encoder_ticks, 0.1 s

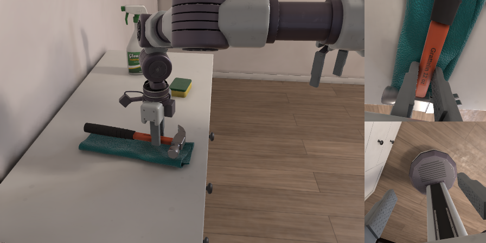R joints 115 1 -97 133 -68 14 -137, 309 14 1011, 0 0 -100, 0 -100 0, 104. L joints 93 52 -115 78 -68 6 -28, 524 425 858, 0 -1 -100, 58 -81 1, 21. Torso joints 741. Camera -102 860 1394, 65 -54 -53, -64 -77 1
3354,2060,941,3556,1272,2202,484,104,3106,2642,745,2931,1274,2120,1726,21,741

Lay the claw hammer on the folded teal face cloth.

3353,2061,941,3557,1272,2202,484,104,3105,2642,745,2930,1274,2120,1726,0,741
